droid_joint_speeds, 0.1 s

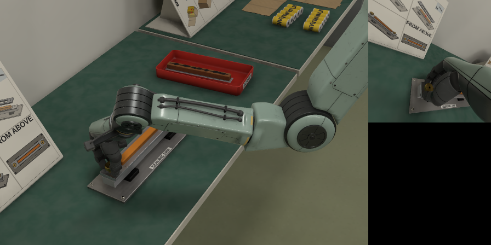R joints -50 22 84 -32 -87 57, 540 404 922, 0 0 -100, 98 -18 0, 19, tips 19 36 148, 31 75 150, 8 75 150, -13 52 68. Torso joints 740. Camera -263 870 1737, 60 -52 -61, -68 -74 -4

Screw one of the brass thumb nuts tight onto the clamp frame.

[-0.07, 0.13, -0.21, -0.16, -0.22, 0.49, 0.96, 0.000, 0.000, 0.000, 0.000, 0.000, 0.000, 0.000, 0.000, 0.000, 0.000, 0.000, 0.000, 0.000]
